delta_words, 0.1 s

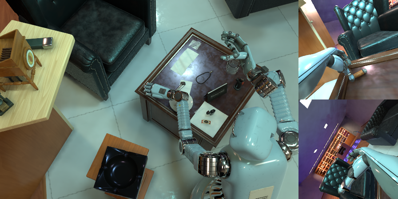R 287 1011 731, -98 -11 19, 18 9 98, 108, tips 16 23 126, 25 155 127, 7 155 127, -11 156 122, -28 156 103. L -28 1625 843, -10 95 30, 93 20 -32, 49, tips 16 -57 128, 25 -121 127, 6 -123 127, -11 -120 122, -27 -123 106. Camera 1682, -3 90 43, 100 4 0

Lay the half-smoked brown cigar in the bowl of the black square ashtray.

R right 0 tipaway 0 L right 1 down 24 away 15 tipright 1 close 10t500495499i500505500m500505500r500503500l500503500
